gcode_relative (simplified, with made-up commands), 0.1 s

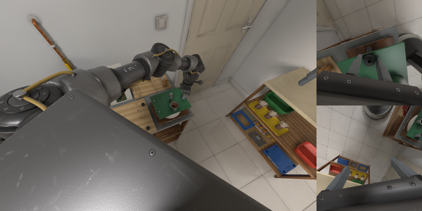R 577 -290 537, 0 0 -100, 0 100 0, 110. L 626 138 132, 0 0 -100, -92 -39 0, 39. Base. Head 32 59. Camera 108 36 815, 43 27 -86, 53 -85 0

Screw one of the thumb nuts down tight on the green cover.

T2 G91 G1 X0.1 Y0.4 Z0.0 A0.0 B0.0 C12.4 S38.7
